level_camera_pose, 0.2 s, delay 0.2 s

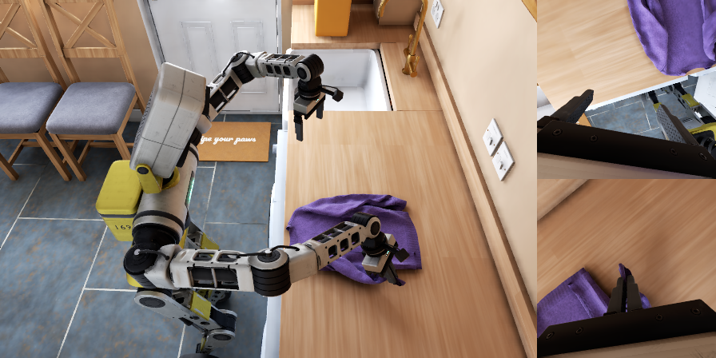R 300 1022 481, 44 85 -28, -53 0 -85, 4. L 94 845 915, 4 100 -3, -57 0 -82, 110. Base. Camera 1998, -3 77 64, 100 4 0
R575755370544585472447500415004 L524711479504600497443500418110 B500500500

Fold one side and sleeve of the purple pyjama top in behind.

R577747383553583480465500407004
